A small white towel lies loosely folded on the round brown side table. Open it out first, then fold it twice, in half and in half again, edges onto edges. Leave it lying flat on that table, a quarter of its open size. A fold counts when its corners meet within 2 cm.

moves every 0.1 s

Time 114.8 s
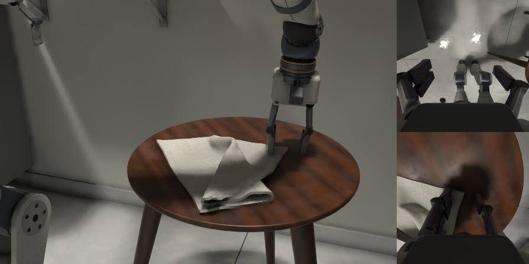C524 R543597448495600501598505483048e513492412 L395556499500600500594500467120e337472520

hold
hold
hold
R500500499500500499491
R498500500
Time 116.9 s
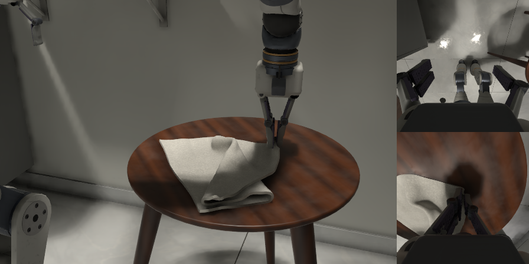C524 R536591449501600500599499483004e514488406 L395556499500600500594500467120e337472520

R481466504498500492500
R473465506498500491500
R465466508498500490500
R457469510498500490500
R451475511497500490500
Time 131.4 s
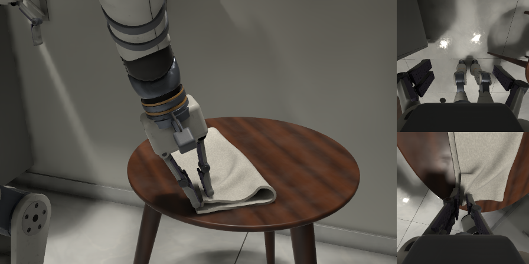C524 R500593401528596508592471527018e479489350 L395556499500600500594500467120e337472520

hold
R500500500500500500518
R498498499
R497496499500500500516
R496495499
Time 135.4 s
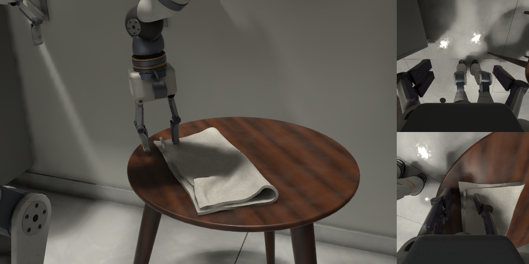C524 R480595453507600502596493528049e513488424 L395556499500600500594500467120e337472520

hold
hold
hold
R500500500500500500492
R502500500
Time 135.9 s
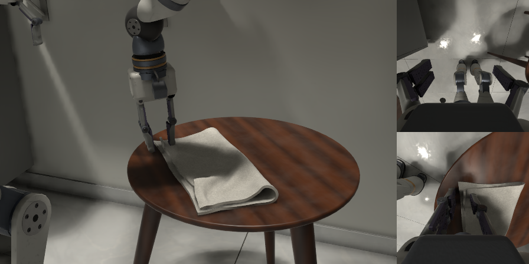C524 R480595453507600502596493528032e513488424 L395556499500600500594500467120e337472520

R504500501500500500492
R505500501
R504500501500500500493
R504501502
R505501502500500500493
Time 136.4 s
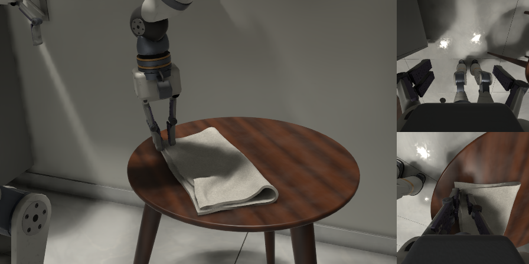C524 R482595454507600502596493528013e513487423 L395556499500600500594500467120e337472520

R505501501
R505501501500500500495
R505501501
R504501501
hold
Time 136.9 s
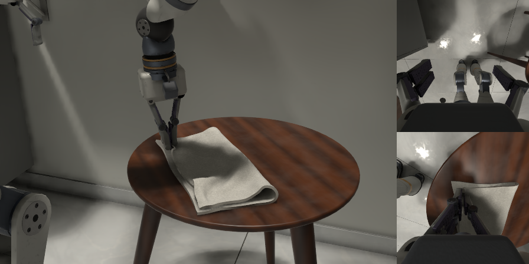C524 R484595455507600502596493528003e513487423 L395556499500600500594500467120e337472520

R501500500
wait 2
R503484501502500494500
R506468502503500488500e502494483
R513464504504501485500e501494484
R518470506504500485500
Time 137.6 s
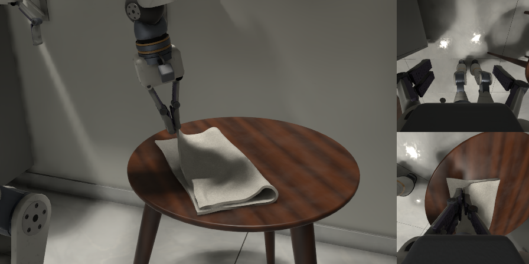C524 R487585455519598506594480528003e514485417 L395556499500600500594500467120e337472520

R511483510502500490500
R499495511
R489503511500500498500
R484508507
R483513502
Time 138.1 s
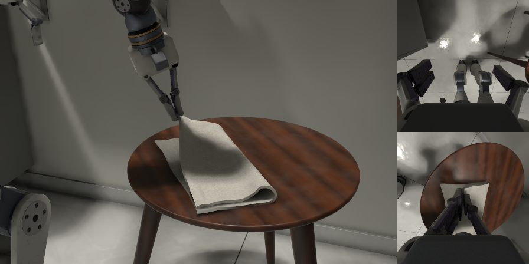C524 R486582460529595508591470527003e513484426 L395556499500600500594500467120e337472520

R485517498
R490517496
R494514497
R497508498
hold
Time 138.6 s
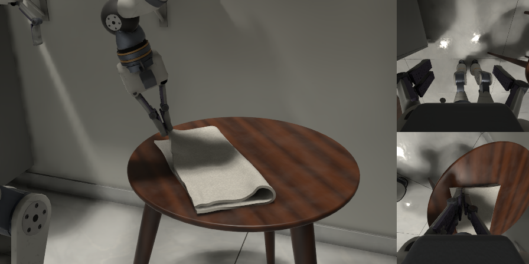C524 R481590459528595508592470527003e511490433 L395556499500600500594500467120e337472520

R500500500
hold
R500501500500500499500
R500504500501500496500
R499507500502500492500
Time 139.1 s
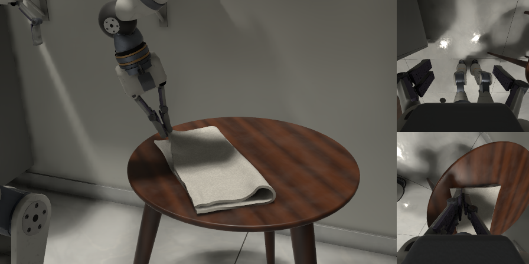C524 R481591459532594509590467527003e510491434 L395556499500600500594500467120e337472520

R498508499503500490500
R498508499503500491515
R499505500502500494500
R499502500
hold
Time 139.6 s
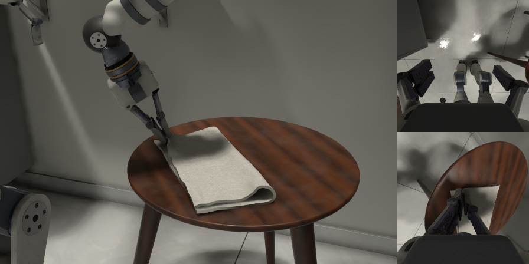C524 R481594459542590513586456526004e506497441 L395556499500600500594500467120e337472520

hold
R500500500
R500499500500500500518
R498497500
R497495499500500500516
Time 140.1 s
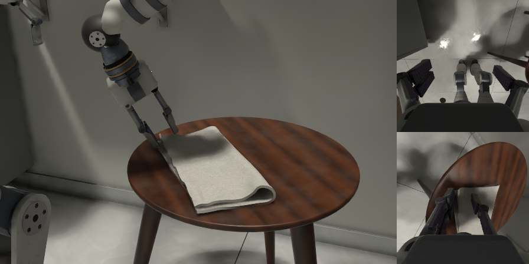C524 R480593458542590513586456526039e506497441 L395556499500600500594500467120e337472520

R496494499
R496495499
hold
hold
hold
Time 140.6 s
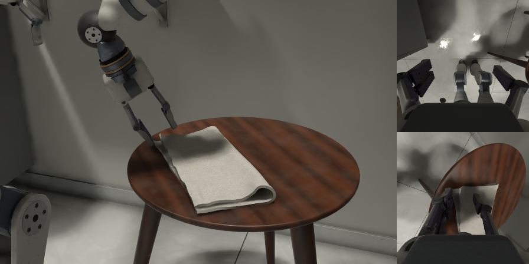C524 R479591458542590513586456526045e506497442 L395556499500600500594500467120e337472520

R495492498500500500503
R492484496500502501500
R502486491501511503500
R515493485503520506500
R524496476504527508500
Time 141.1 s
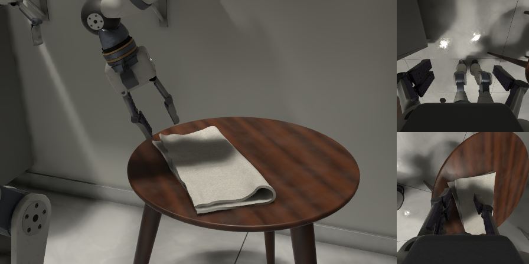C524 R481586453538592508592461507048e509493435 L395556499500600500594500467120e337472520

R527495467504529508500
R528494459505530508500
R528493454505531509500
R527494450505531509500
R526496447504532509500e459504396
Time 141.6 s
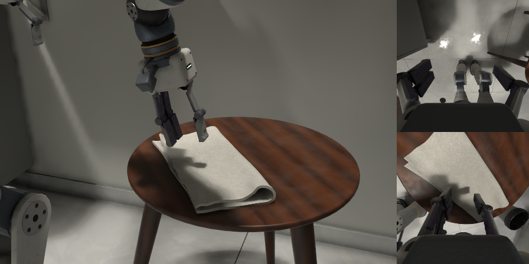C524 R495583431523597498586479454048e509489387 L395556499500600500594500467120e337472520

R525497446504532508500e453499419
R525497447504531508500e453494437
R522498451504530508500
R519500455504529508500
R516501462503529507500
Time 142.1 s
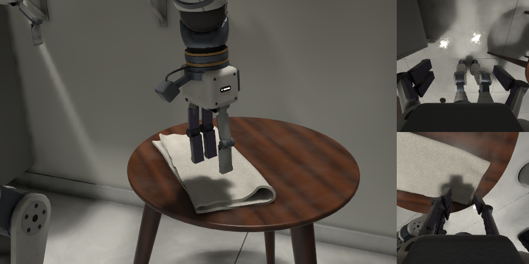C524 R507582406505600499551496414048e487487355 L395556499500600500594500467120e337472520

R513500470503525506500
R508500483502516504500
hold
hold
R500500500
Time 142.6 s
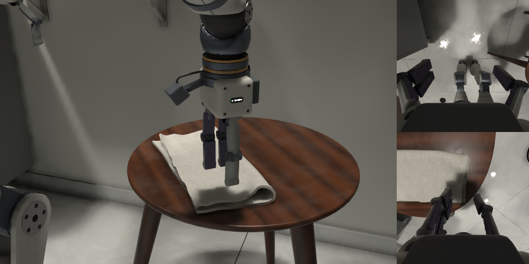C524 R510582400500600501533501406048e482486351 L395556499500600500594500467120e337472520

R500502499
R500511498503500501500
R500522498506500502500e497512499
R501527498507500502500
R500526499507500502500
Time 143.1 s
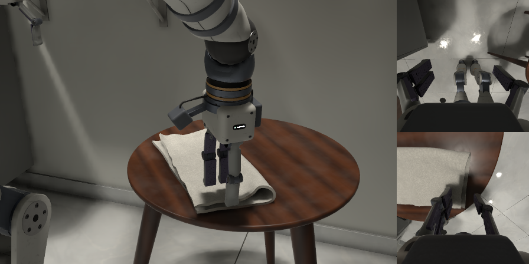C524 R510591399497600508533509406048e482490352 L395556499500600500594500467120e337472520

R500520499505500501500
R500513499
hold
R500501500
hold
R500501500500500500494
hold
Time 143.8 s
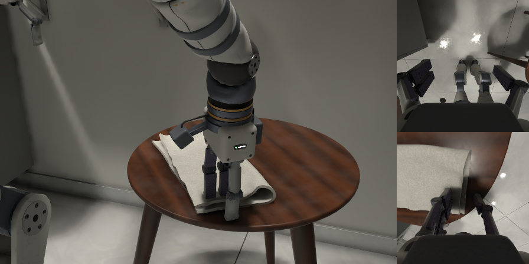C524 R510596399496599511533512406048e483493353 L395556499500600500594500467120e337472520

hold
hold
hold
hold
R500500500500500500491
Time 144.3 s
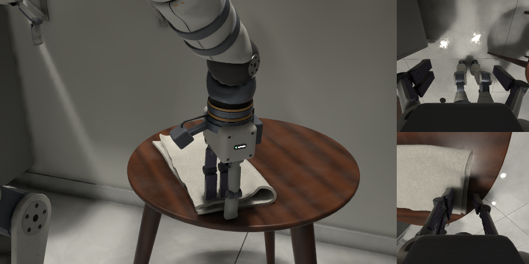C524 R510596399496599511533512406039e483493353 L395556499500600500594500467120e337472520

R499500502
R499501503500500500492
R498501505
R498501505500500500490
R498501505
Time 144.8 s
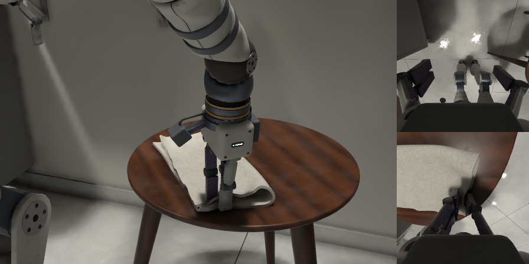C524 R509596401496599512533512406015e483493353 L395556499500600500594500467120e337472520

R499502504499500500492
R499502505
R499502505
R498503505
R498503505e500505501
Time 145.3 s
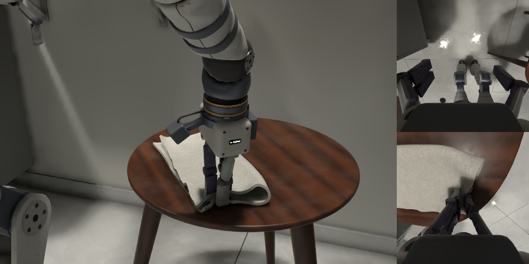C524 R508596403496599511533511406007e484494354 L395556499500600500594500467120e337472520

R499503504
hold
hold
hold
R499493503497500499500
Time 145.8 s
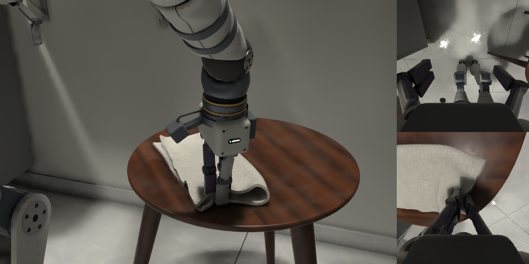C524 R508596404496599510533511406008e484494354 L395556499500600500594500467120e337472520

R498482506492500498500
R496472512489500496500
R494467518488500496500
R491465526488500496500e521497518
R489466534488500496500e530500529
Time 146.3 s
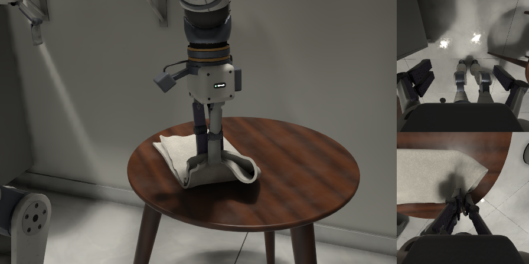C524 R505580413503600491533491406008e490490358 L395556499500600500594500467120e337472520

R487470542487500496500e542500546
R485476546486500496500
R483482551486500496500
R483489553487500496500
R484501551487500496500
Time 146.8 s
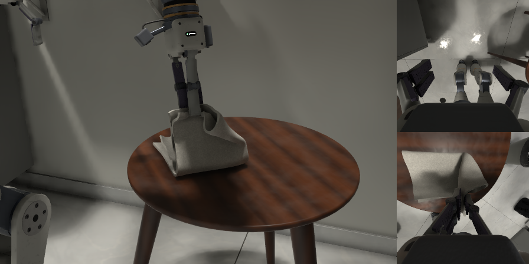C524 R496571438512594469531467411007e512487395 L395556499500600500594500467120e337472520

R484511548488500496500
R486521540488500497500
R489527530489500497500
R493529519490500497500
R496526511492500497500
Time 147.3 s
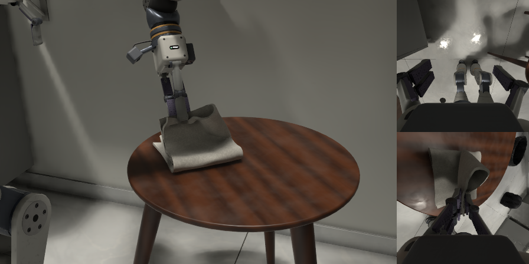C524 R491583454518584449528446421007e508488439 L395556499500600500594500467120e337472520

R499515504496500498500
R500506501
R500501500
hold
hold
hold
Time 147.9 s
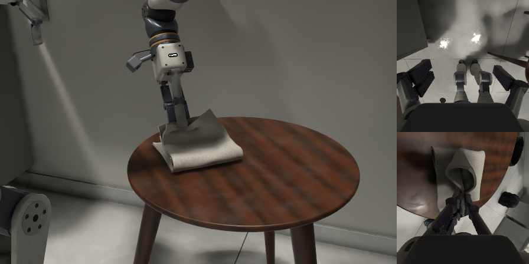C524 R490586454519583447527444422007e506491444 L395556499500600500594500467120e337472520

hold
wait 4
R499510502
R498518503500500500511e494513508
R498515502e495512506
Re499505500
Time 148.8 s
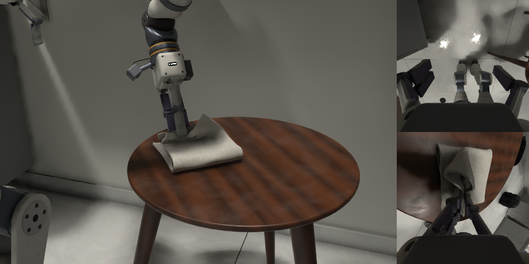C524 R490591455519582447527443422007e504495446 L395556499500600500594500467120e337472520

hold
hold
hold
R500499501500500500518
R500496502
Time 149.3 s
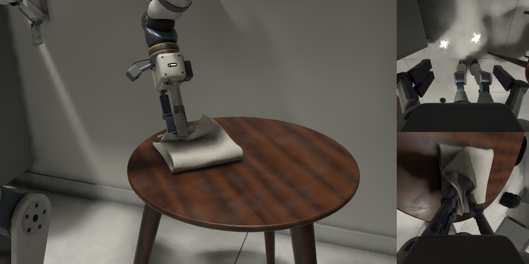C524 R490591455519583447527444422029e504495446 L395556499500600500594500467120e337472520

R499493504500500500516
R498493504
R498494504
hold
R500499501
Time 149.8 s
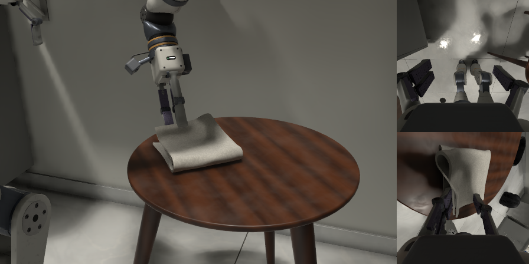C524 R489588457519583447527444422045e504493446 L395556499500600500594500467120e337472520

hold
hold
hold
R498492505500500500503
R497483510501500500505
R496477511506500502500
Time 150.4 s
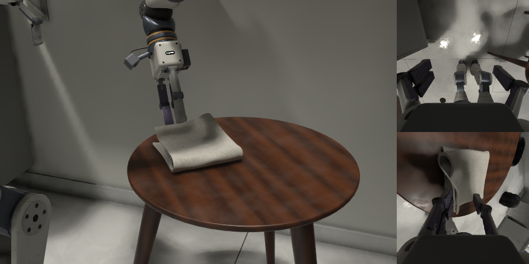C524 R488584459519583448528444422045e504491447 L395556499500600500594500467120e337472520

R498477507512500505530
R503478495521500508500
R507480482527500510534
R507482476531500511500
R506485478529500510500
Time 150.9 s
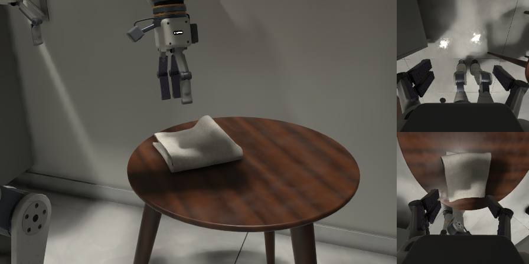C524 R490573455506599484533483407100e514484411 L395556499500600500594500467120e336472520

R503492486518500506500
hold
R501500499
hold
R502500501500501500460
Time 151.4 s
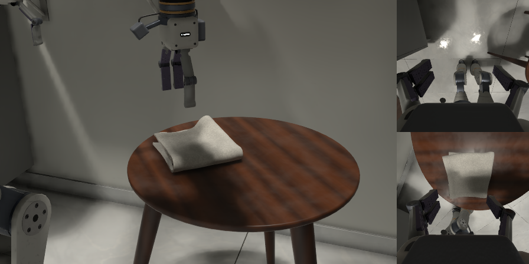C524 R491571451500600500534500406100e511487393 L395556499500600500594500467120e337472520

R512502508
R524504516500502500460
R531510521500503500500
R530517520500503500460
R523526515500502499460
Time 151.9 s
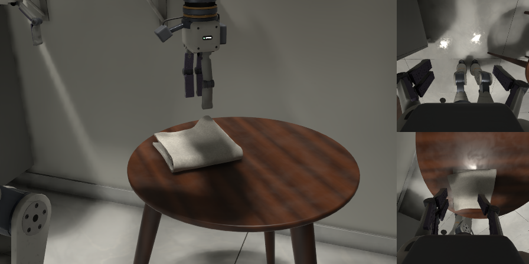C524 R502575459499600499530499405059e513485401 L395556499500600500594500467120e337472520

R515531510501502499465
R507529504e501507517
R502525501
R500520500
R500517500
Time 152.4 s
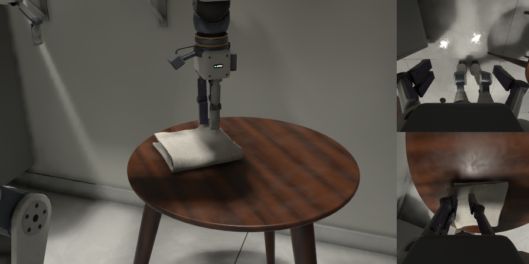C524 R506589462500600499529500404024e514487412 L395556499500600500594500467120e337472520

R500514499
R500511499
R500507500
hold
hold
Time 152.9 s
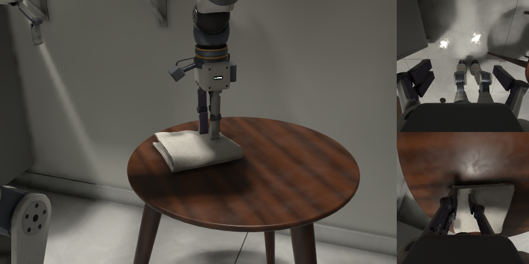C524 R506594462500600500529500404024e514489414 L395556499500600500594500467120e337472520

hold
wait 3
R500493500
R500483500500500500516
R500473500
R498467499500500500540
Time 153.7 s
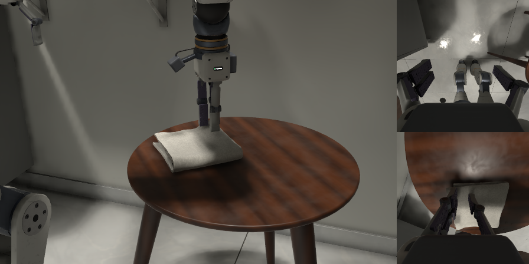C524 R506587462500600500529500404024e514487410 L395556499500600500594500467120e337472520

R491465495500500500540
R484466490499500500540
R479467488499500500540
R479471489499500500534
R487482492
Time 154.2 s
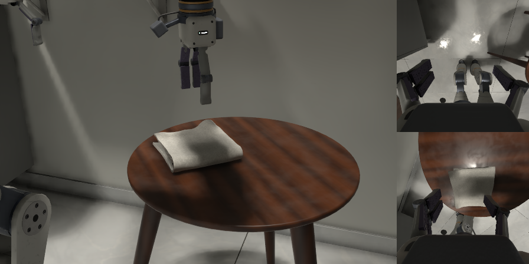C524 R498570458501600501529501404100e512486396 L395556499500600500594500467120e337472520

hold
R499500499499500501500
hold
R500500500
hold
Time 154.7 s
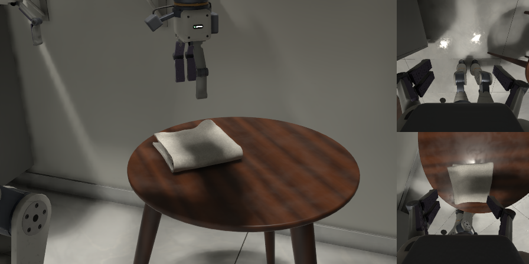C524 R497568457500600500529500404100e512486396 L395556499500600500594500467120e337472520

hold
hold
hold
hold
hold
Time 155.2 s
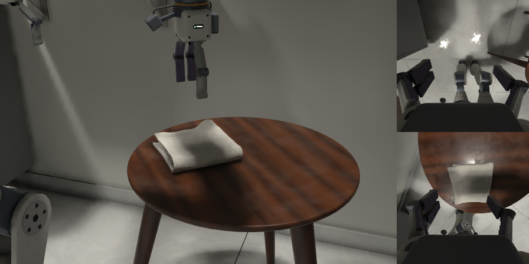C524 R497568457500600500529500404100e512486396 L395556499500600500594500467120e337472520

hold
hold
hold
hold
hold
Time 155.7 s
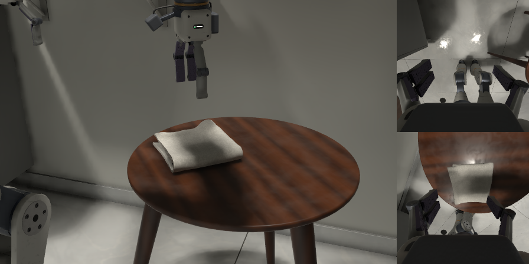C524 R497568457500600500529500404100e512486396 L395556499500600500594500467120e337472520

done
